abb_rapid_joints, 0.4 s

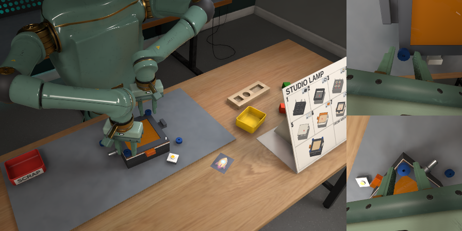R joints 113 37 -109 95 -109 92 -103, 534 -189 87, -1 0 -100, -75 -66 1, 37. L joints 116 7 -109 101 127 -84 90, 423 -24 89, -1 -1 -100, -41 -91 1, 37. Torso joints 255. Base. Camera 1107 -466 828, -56 46 -69, 64 77 -1
T_ROB_R: MoveAbsJ [112.8,36.7,-109.3,95.3,-109.0,92.2,-102.7], vmax, fine, tool0;
T_ROB_R: g_MoveTo 36.5;
T_ROB_L: MoveAbsJ [116.4,6.8,-108.8,101.1,126.8,-83.7,89.7], vmax, fine, tool0;
T_ROB_L: g_MoveTo 37.1;
Set_torso [254.9];
Set_base [0.0,0.0,0.0];

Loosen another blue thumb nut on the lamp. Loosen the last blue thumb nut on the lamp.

T_ROB_R: MoveAbsJ [109.3,37.4,-104.3,95.2,-113.5,96.3,-47.7], vmax, fine, tool0;
T_ROB_L: MoveAbsJ [107.7,9.0,-99.8,101.0,124.1,-95.7,39.4], vmax, fine, tool0;
